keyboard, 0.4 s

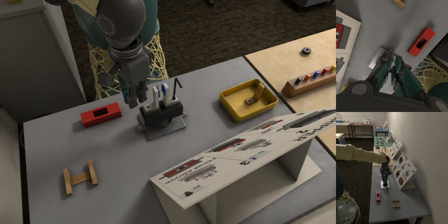R -82 460 376, 0 100 0, -64 -1 77, 9. Camera 601, 0 81 58, 100 0 0

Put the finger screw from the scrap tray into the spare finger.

> d9 f9 s9 x9
